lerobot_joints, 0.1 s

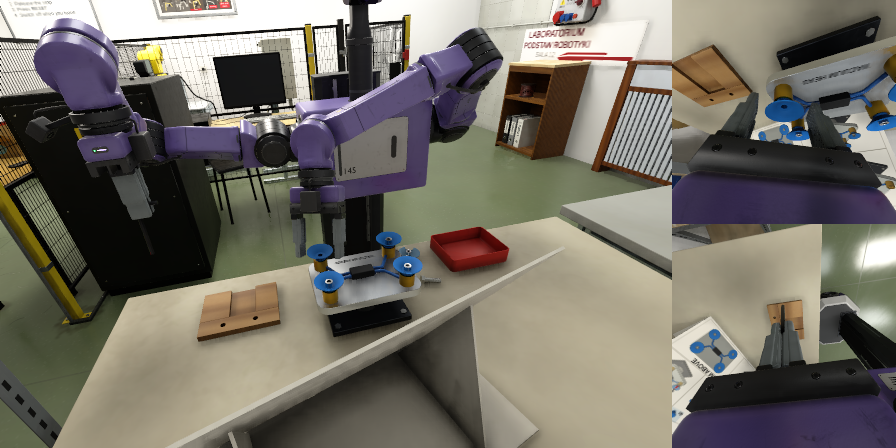R joints 166 83 44 101 -1 -165 1, 390 -470 1049, 0 0 -100, -100 -4 0, 5. L joints 128 -14 73 89 -54 -75 91, 399 -195 914, 39 -12 -91, 48 87 9, 68. Torso joints 630. Camera 898 -253 1254, -85 16 -49, 22 97 -7
{"right_j1.pos": 166.4, "right_j2.pos": 83.3, "right_j3.pos": 44.3, "right_j4.pos": 101.2, "right_j5.pos": -1.4, "right_j6.pos": -164.8, "right_j7.pos": 0.9, "right_grip.pos": 6, "left_j1.pos": 128.2, "left_j2.pos": -14.1, "left_j3.pos": 72.9, "left_j4.pos": 88.8, "left_j5.pos": -54.1, "left_j6.pos": -74.8, "left_j7.pos": 90.7, "left_grip.pos": 73, "t1.pos": 629.6}

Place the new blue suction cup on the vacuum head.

{"right_j1.pos": 166.4, "right_j2.pos": 83.4, "right_j3.pos": 44.3, "right_j4.pos": 101.2, "right_j5.pos": -1.4, "right_j6.pos": -164.9, "right_j7.pos": 0.9, "right_grip.pos": 0, "left_j1.pos": 128.8, "left_j2.pos": -13.6, "left_j3.pos": 73.5, "left_j4.pos": 88.7, "left_j5.pos": -53.1, "left_j6.pos": -75.6, "left_j7.pos": 90.3, "left_grip.pos": 73, "t1.pos": 629.7}
